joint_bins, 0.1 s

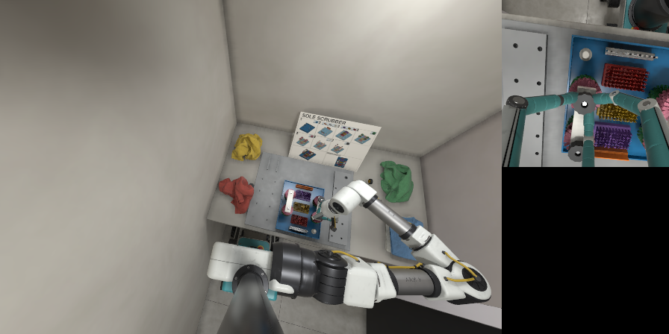R joints 23 85 -38 135 -105 82 166, 273 -301 908, 0 0 -100, 46 89 0, 16, tips 0 -16 199, 11 9 198, -9 11 199. Torso joints 409. Base. Camera 44 0 1910, 40 7 -92, 16 -99 -1

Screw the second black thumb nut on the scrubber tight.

128 128 128 128 128 128 128 18 128 107 136 151 141 139 111 150 139 128 128 128 128
